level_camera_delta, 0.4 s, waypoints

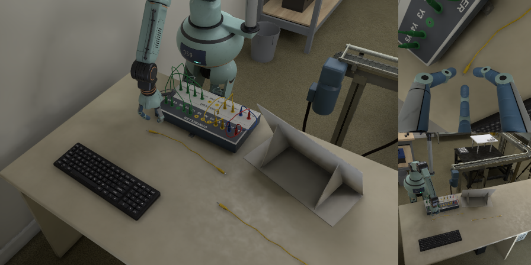R -186 1047 1121, 5 99 14, -33 14 -93, 38, tips 0 -27 147, 23 13 147, -23 14 147. Base. Camera 1147, 0 71 70, 100 0 0

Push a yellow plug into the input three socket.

R510502497508449499499t500500500i500500500m500500500 B500500500
